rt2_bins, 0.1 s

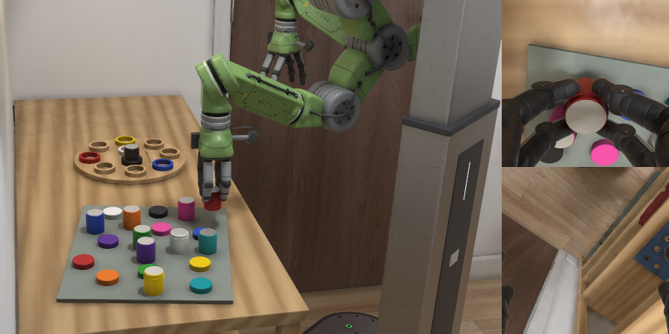R 410 -97 140, 0 0 -100, 0 100 0, 126, tips 18 -74 147, 18 74 147, -18 74 147, -18 -74 147. L 186 467 77, 0 0 -100, -75 66 0, 9, tips 20 12 144, 18 -13 145, -18 -14 145, -18 15 145. Base. Camera -798 1706 802, 54 -75 -39, -80 -60 5

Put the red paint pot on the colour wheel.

0 128 128 128 128 128 128 0 128 128 128 128 128 128 128 128 128 128 128 128 139 130 132 128 128 126 255 128 129 129 128 126 129 128 127 129 128 130 129 128 128 128
